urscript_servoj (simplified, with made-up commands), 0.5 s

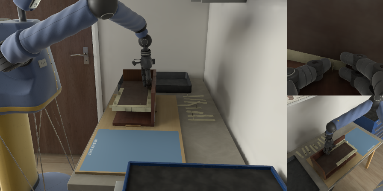R joints 117 14 -112 103 -66 19 77, 734 77 161, 5 7 -100, -21 98 5, 15, tips 0 -19 176, 15 18 178, -15 18 178. Torso joints 608. Base. Camera 815 -1462 649, -6 94 -34, 100 7 0
servoj([2.0453, 0.2476, -1.9494, 1.7892, -1.1522, 0.3379, 1.3377])
rq_move(230)
set_thumb([0.000, -0.019, 0.176])
set_index([0.015, 0.018, 0.178])
set_middle([-0.015, 0.018, 0.178])
set_torso([0.608])
set_base([0.000, 0.000, 0.0000])

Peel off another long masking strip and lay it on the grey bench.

servoj([2.0259, 0.2454, -1.9575, 1.7819, -1.1447, 0.3183, 1.3317])
rq_move(255)
set_thumb([0.000, -0.012, 0.176])
set_index([0.015, 0.009, 0.178])
set_middle([-0.015, 0.009, 0.178])
set_base([0.000, 0.000, -0.0004])
